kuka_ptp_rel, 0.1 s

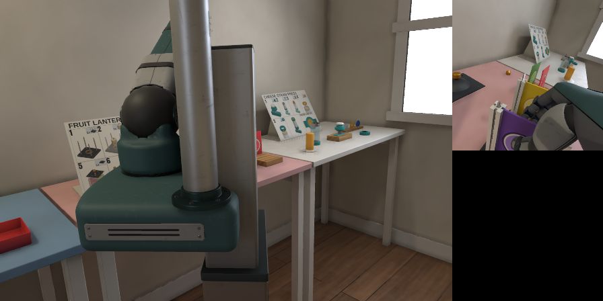R joints 96 50 91 -10 38, 22 -700 120, 34 -32 -88, -58 -81 7, 22, tips 15 28 124, 22 65 126, 3 65 125. Torso joints 691. Base. Camera -147 643 437, 10 -97 -24, -100 -9 -4

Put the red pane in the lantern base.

PTP_REL {A1 -0.01, A2 -1.17, A3 0.44, A4 0.72, A5 0.01}
